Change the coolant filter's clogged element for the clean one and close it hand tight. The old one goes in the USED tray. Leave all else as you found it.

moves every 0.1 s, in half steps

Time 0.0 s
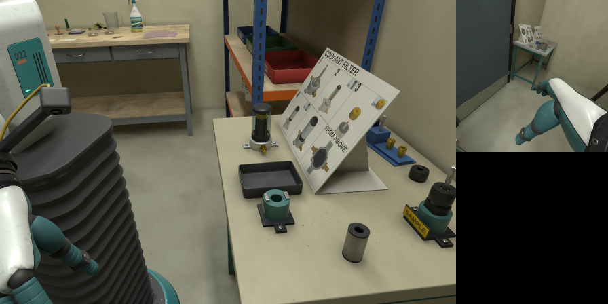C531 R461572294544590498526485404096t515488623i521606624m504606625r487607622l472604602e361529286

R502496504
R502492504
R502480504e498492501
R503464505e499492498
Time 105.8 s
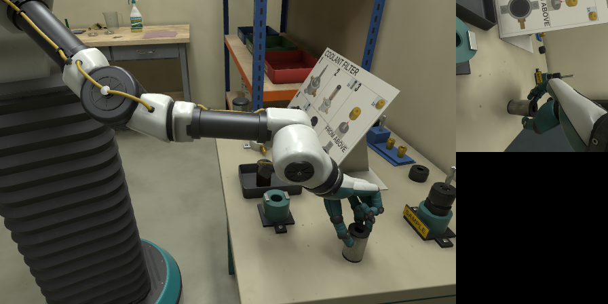C531 R557609353532588465574500567036t515521624i524572626m507572625r490540566l479539559e450549374

Rt500510500
Rt500499500i500498500m500499500
Rt500504499i499497499m499497499r500500499l500500499
Rt501509497i499494498m499495497r500500497l500500497
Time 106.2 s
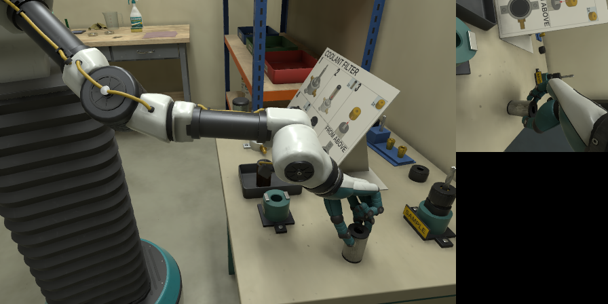C531 R557609353532588465574500567034t515521625i524570626m506570626r490540565l479539559e450549374

Rt501513497m500494497
R496488502m500495498r500500497l501501497
R495474503t501513498i499493499m500494499r500500497
R495452507l501501498
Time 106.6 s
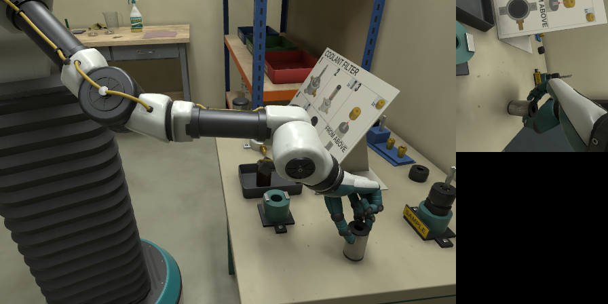C531 R557606353532588465574500567032t515522624i524569625m506570625r490540561l479540555e449549374

R493430517499498498500r500500497l500500498
R489422541500496500500
R481438576498494501500r500501497l500500498
R477460604499492503500
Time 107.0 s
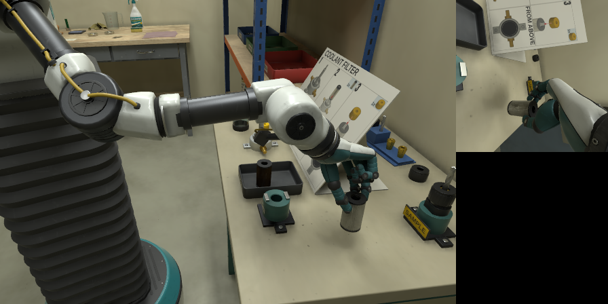C531 R555594363533588465572501570032t515522624i524569626m506569625r490541558l479540553e444549368

R476472620499492503500
R478474620499492503500r500501498l500501499
R478474620499492503500
R474474620501490502500
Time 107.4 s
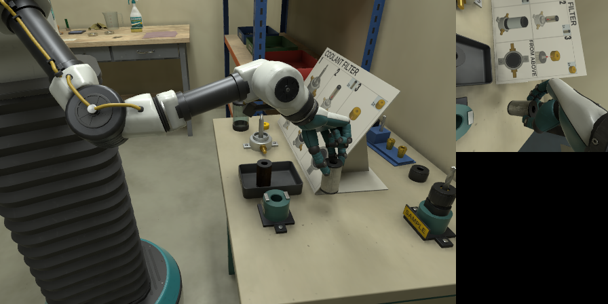C531 R551590386533588466568502573032t515522624i524569626m506569625r490542556l478541551e442556373

R473472618501490502500r499501499l500501499
R468470618500488500500
R465468617500486500500
R460468615500486500500
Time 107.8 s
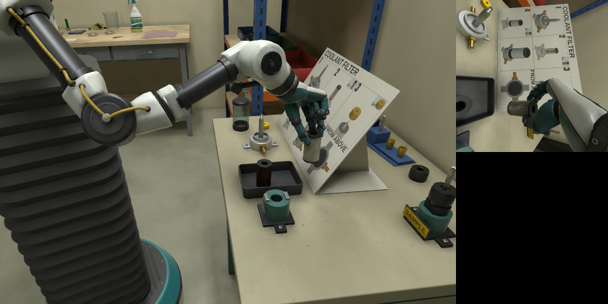C531 R545585408536588469562502579032t515522624i524569626m506569625r490542556l478542551e441563384

R461468612500486500500
R457468614500484500500
R457470612499482498500
R451476610500478500500
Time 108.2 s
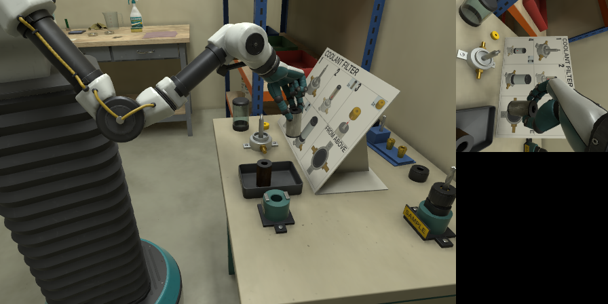C531 R537580430540588473553502585032t515522624i524569626m506569625r490542556l478542551e440569400

R449480609502476499500
R444484609502472499500
R441490607502470499500
R442492601502470499500
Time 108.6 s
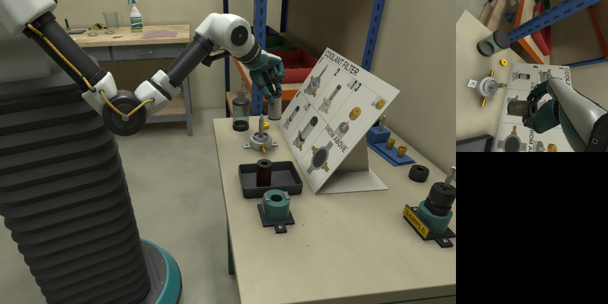C531 R527577451545588482536501593032t515522624i524569626m506569625r490542556l478542551e435573417

R450494589502474499500
R463496565502480499500
R479496535
hold
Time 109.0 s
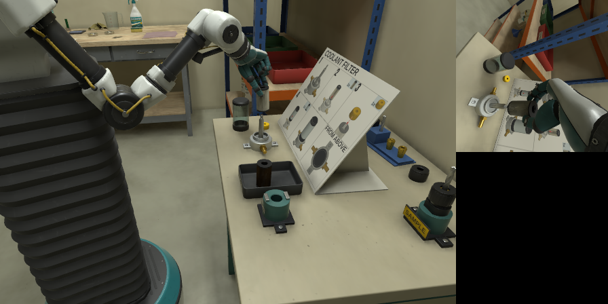C531 R521577462547587488525500597032t515522624i524569626m506569625r490542556l478542551e430574428

hold
hold
hold
hold
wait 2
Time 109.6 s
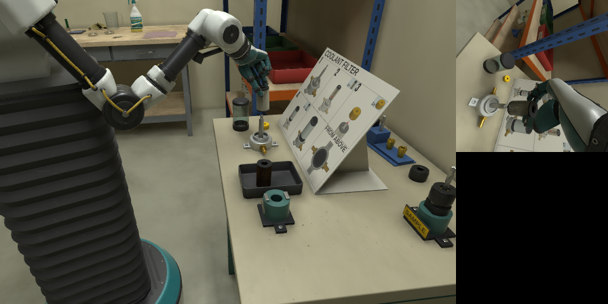C531 R522577462547588488525500597032t515522624i524569626m506569625r490542556l478542551e431574428

Rt500513497r500501500
hold
hold
R498498501
hold
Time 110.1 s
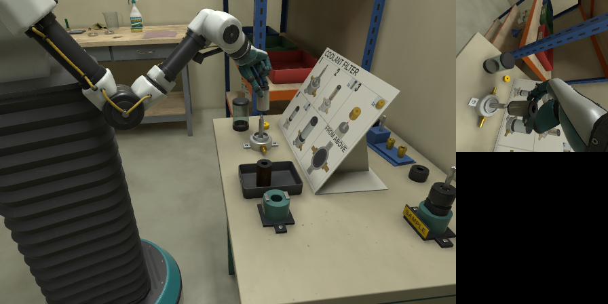C531 R522577462547588488525500597032t515523624i524569626m506570625r490543556l478542551e431574428

hold
hold
R498508501501500506500
R498518501503500510500
R498524501503500510500
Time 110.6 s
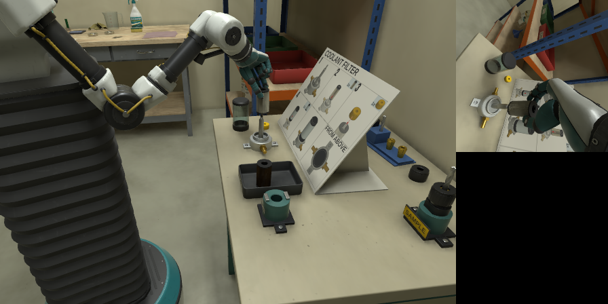C531 R522579462544589488525500597032t515523624i524569626m506570625r490543556l478542551e431574427

R498526501
R496526502
R496528502
R496534502
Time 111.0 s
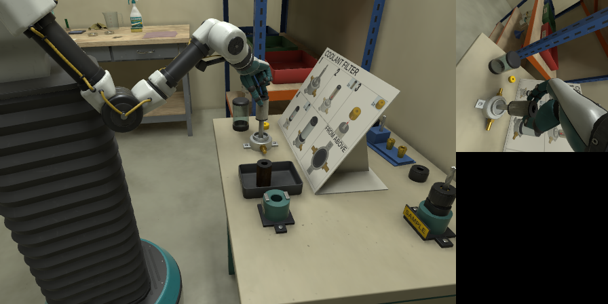C531 R522585462542590489525500597032t515523624i524569626m506570625r490543556l478542551e430575425

R496546502
R496556502
R498560501
R498552501
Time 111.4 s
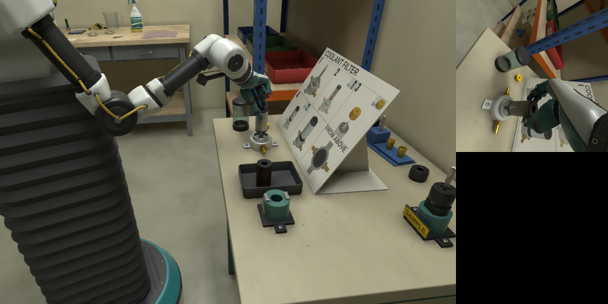C531 R522596462542590489525500597032t515523624i524569626m506570625r490543556l478542551e427577424

R498540501
R498522501
hold
R496500500
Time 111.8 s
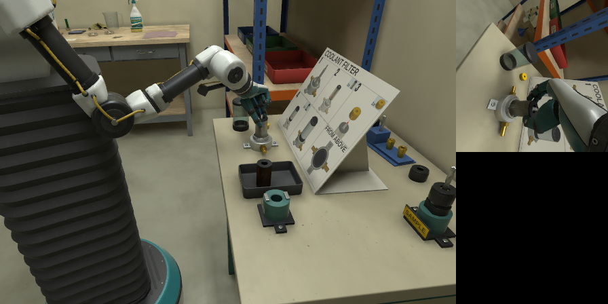C531 R522601462542590489525500597032t515522624i524569626m506569625r490543556l478542551e425577423

hold
hold
R498498501t501510498i499495499m500495499
R498494501t500503500i500498500m500498500
R498478501t500499500i500501500m500501500
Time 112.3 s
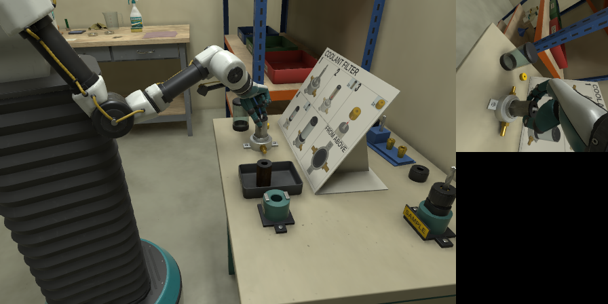C531 R522601462542590489525500597033t514522624i524569626m506570626r490543556l478542551e425577423

R499458503t500497500i500503500m500503500
R503432512501500502500t500495500i500505500m500505500
R509420529502500508500t500492500i500510500m500509500r500498503l500498503
R523436562504502518500t501495500i500508500l500499503
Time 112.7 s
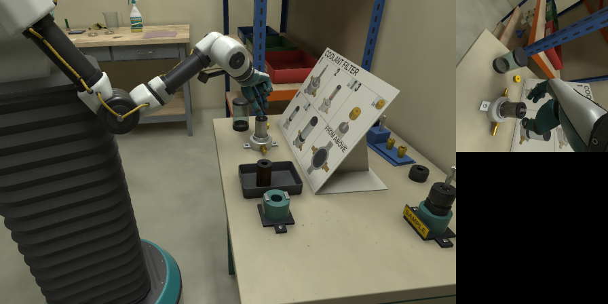C531 R523591464540591490525500597044t514516624i524575626m506576626r490543557l478542551e429575426

R536468592507504528500i500504500m500504500r500498507l501498506
R538514602511506537500r500500504l501499503
R533546591513506540500r500500503
R519576575511506537500r500500502l500500502
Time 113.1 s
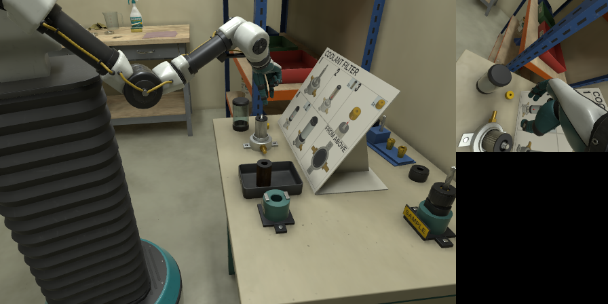C531 R529592482519598494528500596051t515514624i524579626m506580626r490541562l478540556e443563439

R506586564509504529500r500500502
R497586553508502521500r500500502
R498570541507500514500r500500502l501500501
R499542525503500507500l501500501
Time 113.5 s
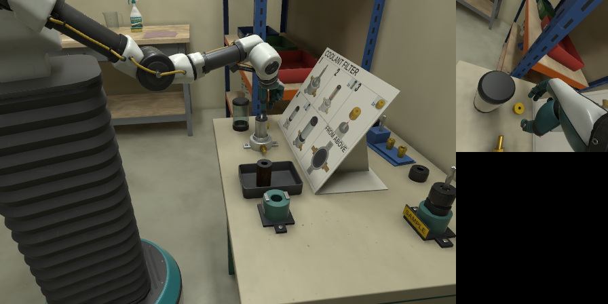C531 R530608493501600499530500596051t515514624i524579626m506580626r490541565l478540558e450554444

R498516510r500499501
Rl500499501
hold
hold
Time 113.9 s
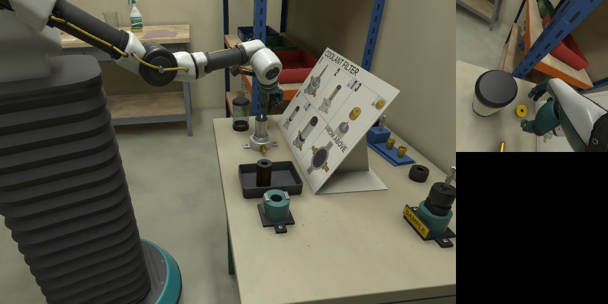C531 R530610494500600500530500596051t515514624i524579626m506580626r490540566l479539559e450552445

hold
R496524500
R494546501501500502500
R493556499
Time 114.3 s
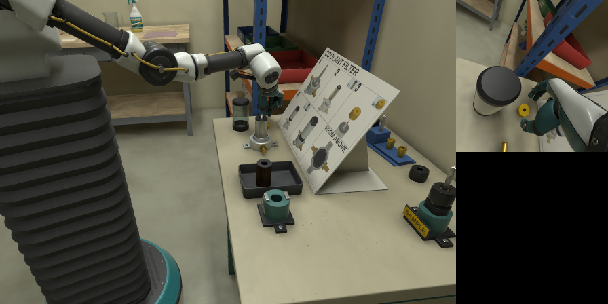C531 R529615494500600500529500596051t515514624i524579626m506580626r490540566l478539560e451551445

R497538499
R497520499
hold
hold
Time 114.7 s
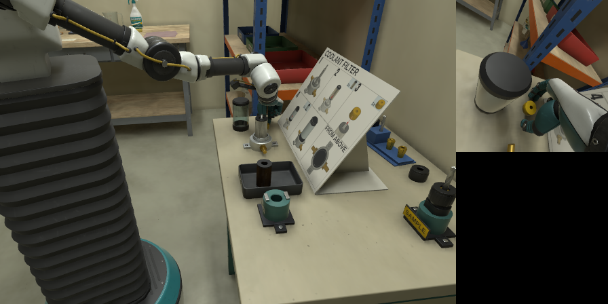C531 R529621494500600500530500596051t515514624i524579626m506580626r490540566l478539560e453549445

Rm500500499
hold
Rt500512500i500487500m500488500
hold
Rt500512500i500485499m500488500
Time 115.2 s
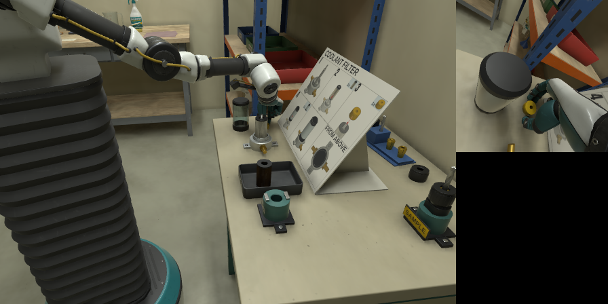C531 R529621494500600500530500596033t515522625i524570626m506571626r490540566l478539560e453549445

Rt500510500
Rt500498500i500498500
Rt501507498i499496499m500497499r500500499l500501499
Rt501515495i498492497m500494497r500500497l501501498
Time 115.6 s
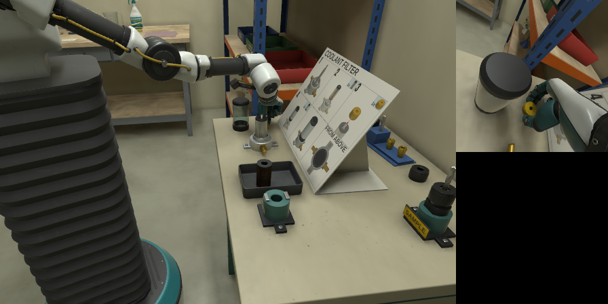C531 R529621494500600500530500596027t515524625i524565626m506566626r490540566l478539559e453549445

Rt502522493i498489496m500492496l501501497
R496488502t502520494r500500497
R496474502i498489497m499490497r500500497l501500498
R496454500r500500497l500500498
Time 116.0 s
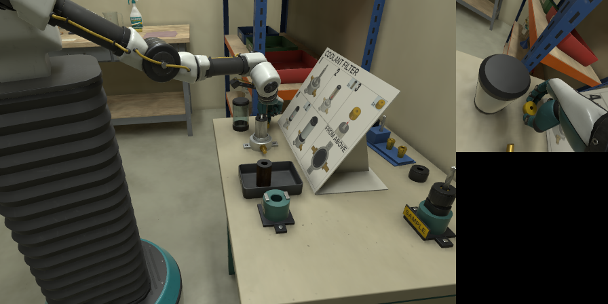C531 R529619494500600500530500595025t515526624i524565625m506566625r490540562l479540556e452550445

R496432497r500500497l500500498
R497416484500492500500
R494408461500482500500r500501497l500501498
R493414439501470502500
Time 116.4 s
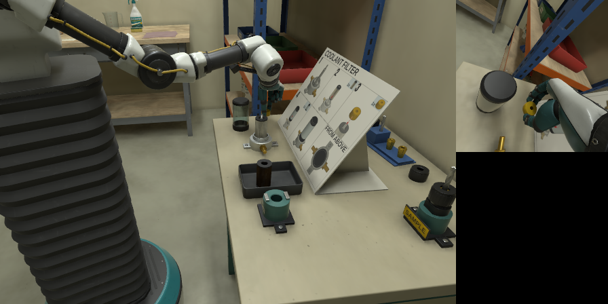C531 R529605491500600500525500597025t515526624i523565625m505566625r490540559l479540554e450554442

R490424434501464502500
R490436438503460501500r500501498l500501498
R487446446502458499500
R485456450500458500500
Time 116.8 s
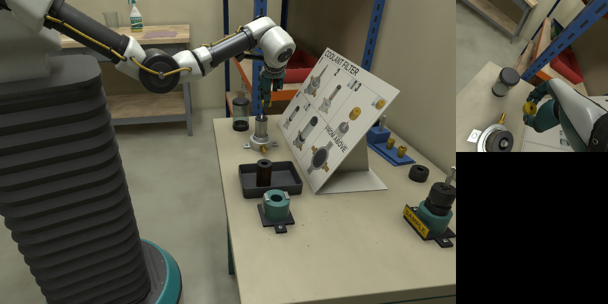C531 R527593479500600501500499600024t515526624i523565625m505566625r490541556l478542551e454553434

R482462449499458498500r500502499
R481472443499460498500
R478486433498462501500
R479502439496464502500
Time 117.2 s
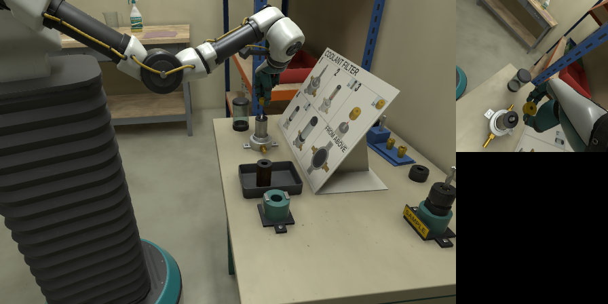C531 R524587468501600501474500596024t515526624i523565625m505566625r490543556l478542551e457552428

R484518459499468503500
R491520482499476503500
R496510495
hold
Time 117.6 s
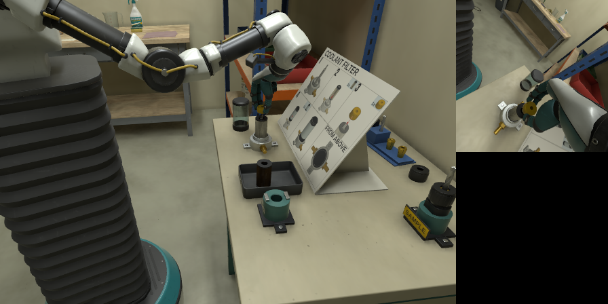C531 R523591462500600500458500591024t515526624i523565625m505566625r490543556l478542551e459550426

hold
hold
hold
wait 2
R496498500
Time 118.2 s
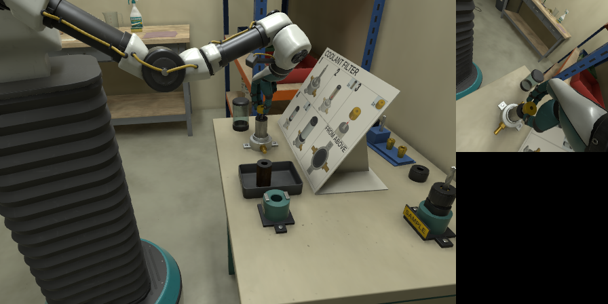C531 R523591462500600500458500591024t515526624i523565625m505566625r490543556l478542551e459550426

R493500499t501520495
R495504498
R496508500
R498508501
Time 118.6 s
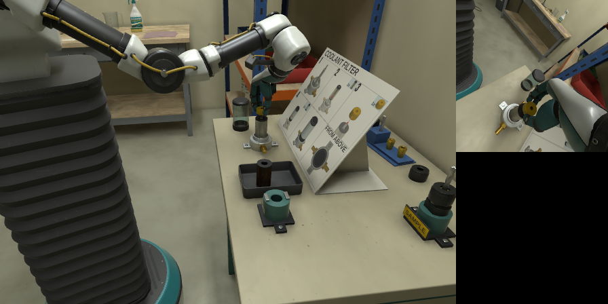C531 R522592462500600500458500591025t514526624i523565625m505566625r490543556l478542551e459551426

R496508502
R496504502
R496502500
R496504502
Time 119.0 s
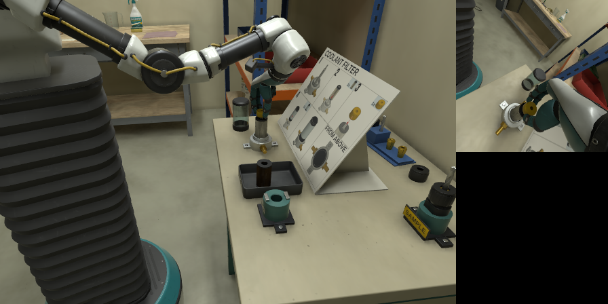C531 R522594462500600500458500591025t514526624i523565625m505566625r490543556l478542551e458551426

R498504501
hold
R497500499
hold
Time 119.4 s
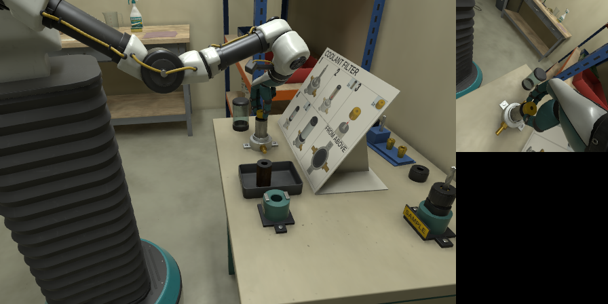C531 R522595462500600500458500591024t514526624i523565625m505566625r490543556l478542551e459551426

hold
R498500501500522500500
R498500501499548498500
R498500501499580498500
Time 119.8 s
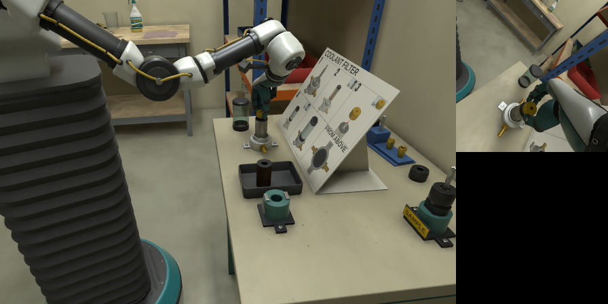C531 R522595462500600500477500597024t514526624i524565625m505566625r490543556l478542551e456555424

R501500502500602500500
R501500502500616500500
R500500500500620500500
R498500501499622498500
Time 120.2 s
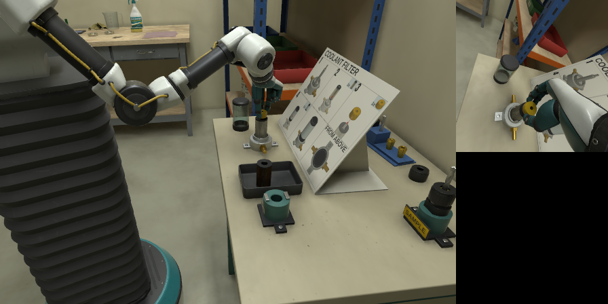C531 R522595462499600500550500587024t514526624i524565625m505566625r490543556l478542551e442568420

R500502500499622498500
R498500501499622498500
R497500499499620498500
R497502499499622498500
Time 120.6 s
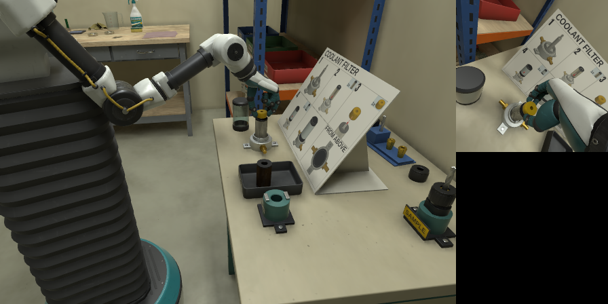C531 R523595462500600501597500525024t514526624i524565625m505566625r490543556l478542551e429574433

R497502499498620501500
R497502499498622501500
R497502499498620501500
R496502500497620499500
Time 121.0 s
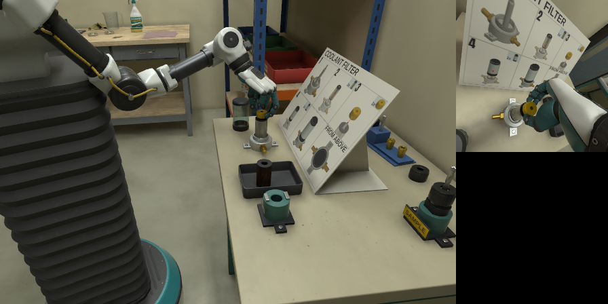C531 R523595462500600501585501448024t514526624i524565625m505566625r490543556l478542551e428569447

R496500500497622499500
R496502500498620501500
R496500500498612501500
R493500499498580501500
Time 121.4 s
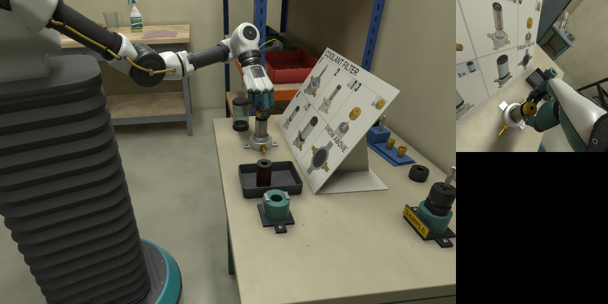C531 R523595462501600500526500403024t514526624i524565625m505566625r490543556l478542551e441555454

hold
R494500501
hold
hold
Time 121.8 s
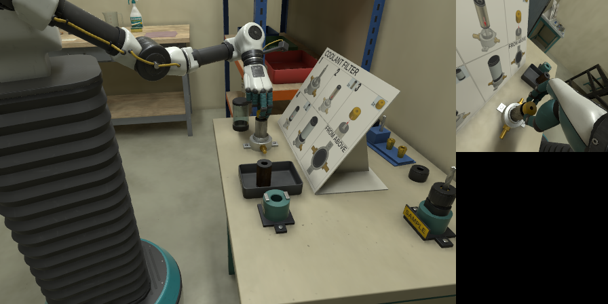C531 R523595462501600499518499402024t514526624i524565625m505566625r490543556l478542551e444551455

R494498501501496502500t502511497i499494498m500495498
R494498501501490502500t500501500i500499500m500499500
R494496501500472500500t500498500i500502500m500502500
R495494503500450500500t499496500i500504500m500504500
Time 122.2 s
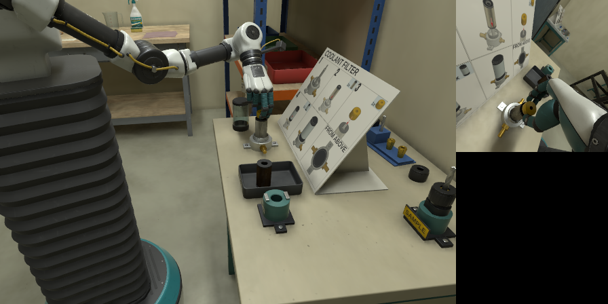C531 R523595462500600500529500404029t515524625i524567626m505567625r490543556l478542551e442553455

R496496502500418500500t499492500i500510500m500509500r500499502l500499501
R498496501500394500500i500511500m500510500r500498504l500498504
R497496499499382498500t501496500i500507500m501506500r500498507l501497504
R497496499499380498500i500501500l501499505
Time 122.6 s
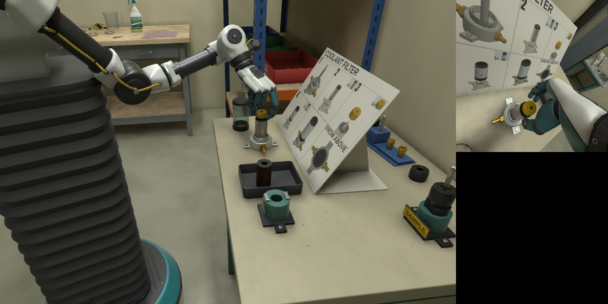C531 R523594462500600500584500445045t515517625i524578626m506577625r490541561l478539555e431566450

R497496499499378498500
R498496501500380500500m500499500r500500502l500501503
R498496501500378500500r500500502l500500502
R498496501500378500500
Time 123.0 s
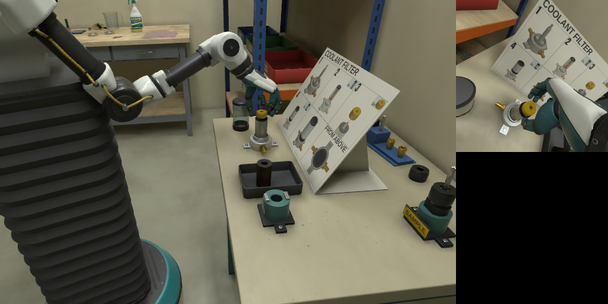C531 R522595462500600499597500522044t515517625i524576626m506576625r490541564l478539559e427573438

R498496501502378499500r500500502l500500501
R498496501503378501500
R498496501501378502500
R496496502501380502500
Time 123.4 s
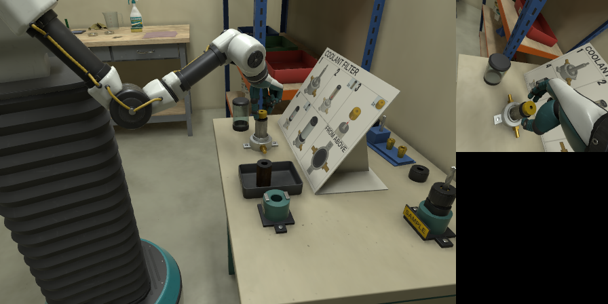C531 R523595462501600499551501586044t515517625i524576626m506576625r490541566l478540559e437571422

R496494502501378502500
R498494501501380502500
R498494501501390502500
R497494499501402502500
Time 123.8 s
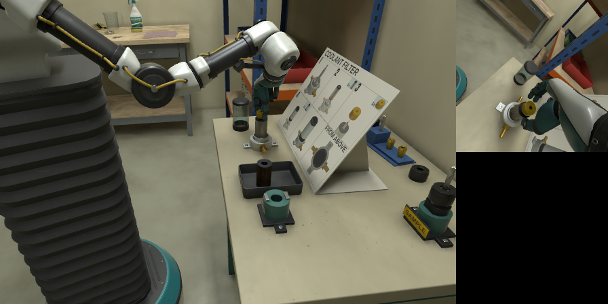C531 R523595462501600499477501597044t515517625i524576626m506576625r490541566l478540559e453558422

R496494500501420502500
R496494500501452502500
hold
R496496500
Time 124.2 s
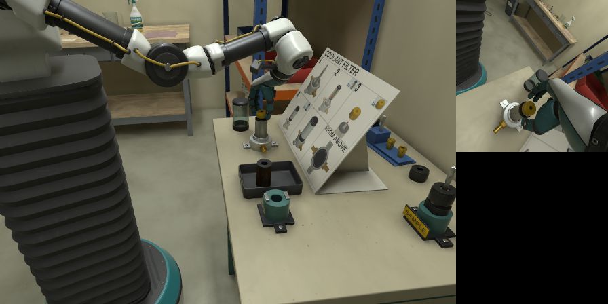C531 R523595462500600500450500587044t515517625i524576626m506576625r490541566l478540559e460548428

hold
Rt500504500i500495500m500496500
R498496501500504500500t500512500i500487500m500488500
R496496502500510500500t500512500i500486500m500488500
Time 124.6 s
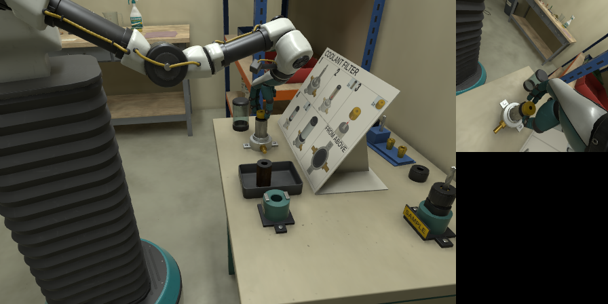C531 R523594462500600500452500588029t515524625i524568626m506568626r490541566l478540559e460548428

R496496500499526498500t500512500i500493500m500489500
R496496500499546498500t500502499i499496499m500499499
R497498499500574500500t502511497i499494498m500496498r500500499l501500499
R497498499500596500500t503518494i498490497m500492496r500500497l501500497
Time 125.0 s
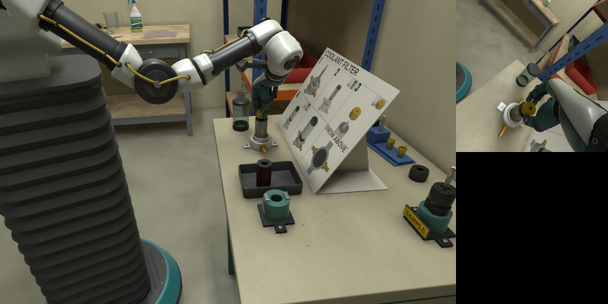C531 R523594462500600500486500599026t514525625i524565626m506566626r490541565l479540559e455556423

R497498499500612500500t503522494i498489497m500490496
R496496502500618500500t503520494i498488496r500500497l500500497
R496496502502620499500m499490496r500500497l500500498
R498496501499620498500l500500498
